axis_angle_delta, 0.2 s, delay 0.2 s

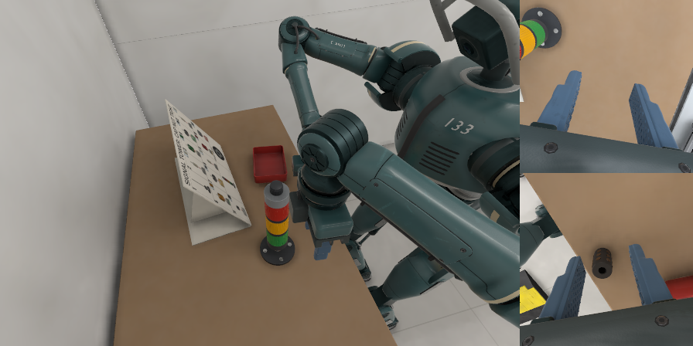R 317 -148 70, 0 0 -100, 98 -21 0, 44. L 446 175 341, -1 1 -100, 11 99 1, 48. Base. Camera 571 388 757, -12 -67 -73, -97 23 -5

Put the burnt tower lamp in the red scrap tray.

right position: -1.7 -2.1 -2.3; rotation: 0.11 0.67 0.74 0.7
left position: 0.0 0.0 0.0; rotation: 0.13 0.30 0.94 0.1
base: 0.0 0.0 0.0
